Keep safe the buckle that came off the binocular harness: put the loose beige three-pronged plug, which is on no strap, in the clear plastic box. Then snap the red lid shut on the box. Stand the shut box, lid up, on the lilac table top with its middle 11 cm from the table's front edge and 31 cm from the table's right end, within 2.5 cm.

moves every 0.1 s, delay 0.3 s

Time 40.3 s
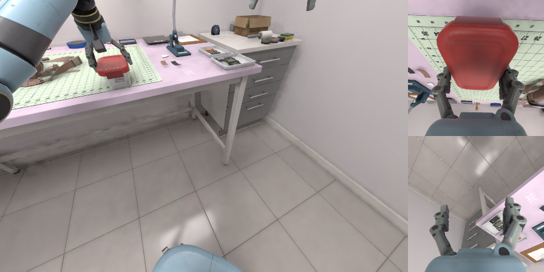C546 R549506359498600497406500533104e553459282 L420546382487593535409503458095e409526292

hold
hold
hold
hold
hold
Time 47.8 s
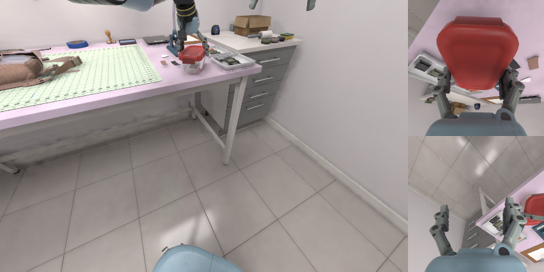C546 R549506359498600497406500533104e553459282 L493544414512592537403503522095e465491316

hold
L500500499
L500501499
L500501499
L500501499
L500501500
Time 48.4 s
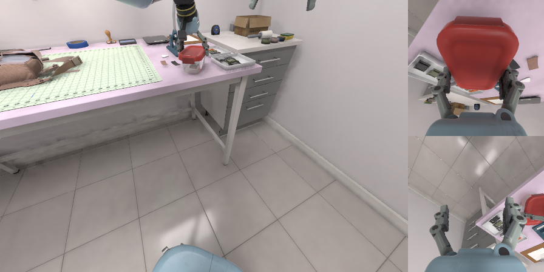C546 R549506359498600497406500533104e553459282 L493545414511592536403503522095e465489317

L500502500
L500501500
L500501499
L500500499
L500501499
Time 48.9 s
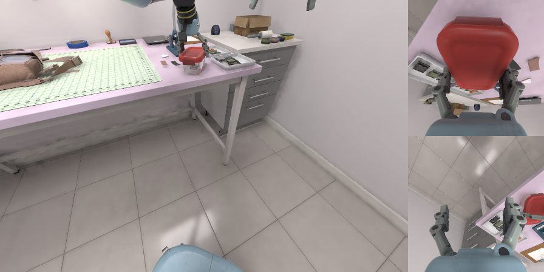C546 R549506359498600497406500533104e553459282 L493546415511592536403503522095e465488317

L500501499
L500502499
L500503499
L500499499
hold
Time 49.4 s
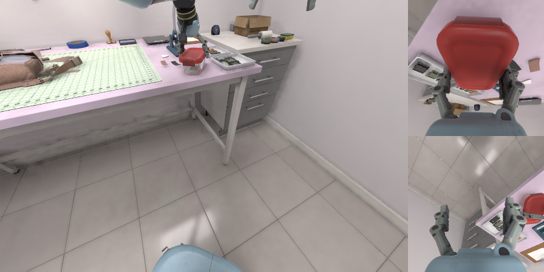C546 R549506359498600497406500533104e553459282 L493546415511592537403503522095e465488317

hold
hold
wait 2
L500500500500500500514
L500500500500500500504
hold
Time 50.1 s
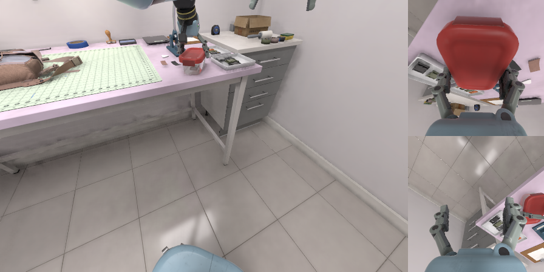C546 R549506359498600497406500533104e553459282 L493546414511592537403503522095e465488317

hold
L500499499500500500503
hold
hold
hold
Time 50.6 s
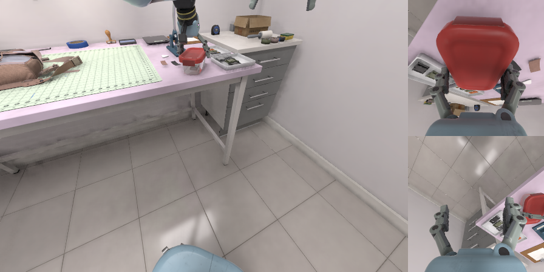C546 R549506359498600497406500533104e553459282 L493546415511592536403503522101e465487317

hold
L500496499
L500493499
L499490498
L499487496
L499483494
L498479491
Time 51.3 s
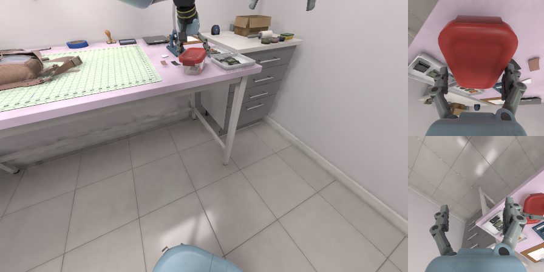C546 R549506359498600497406500533104e553459282 L493545414511592536403503522104e465490317

L497476488
L496474485
L496472481
L496471479
L496474478
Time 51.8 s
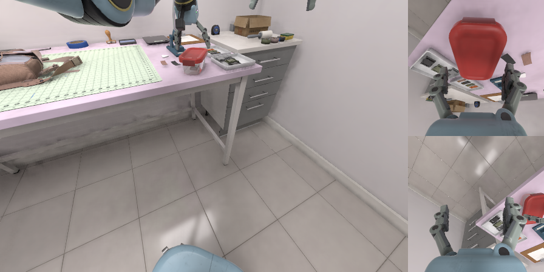C546 R549506359498600497406500533104e553459282 L492534410511592537403503522104e464499314

L496477478
L496483481
L496487486
L498493492
hold
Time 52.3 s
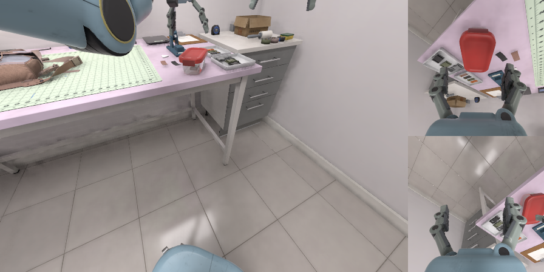C546 R549506359498600497406500533104e553459282 L490522400511592537403503522104e463506311

hold
hold
hold
hold
hold
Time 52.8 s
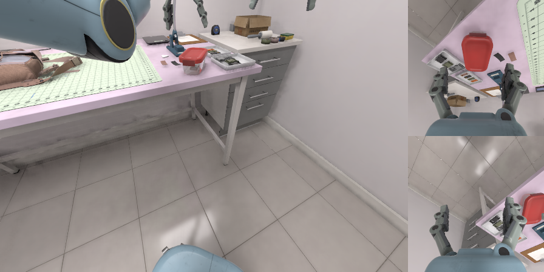C546 R549506359498600497406500533104e553459282 L489519397511592536403503522104e462507311

hold
hold
hold
hold
hold
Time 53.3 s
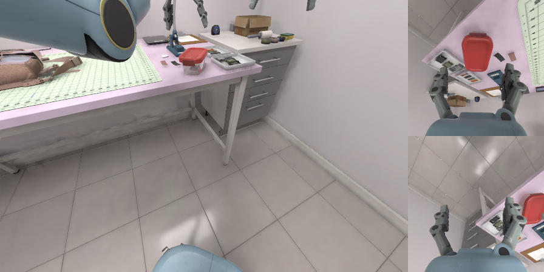C546 R549506359498600497406500533104e553459282 L489519397511592536403503522104e463507311

hold
hold
hold
hold
hold
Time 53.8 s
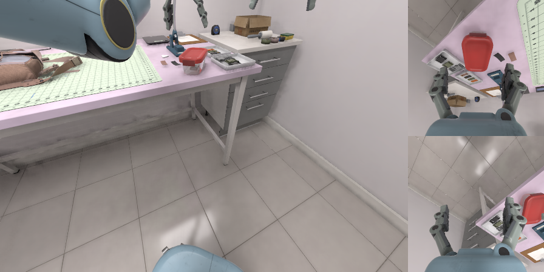C546 R549506359498600497406500533104e553459282 L489519397511592536403503522104e463507311

done
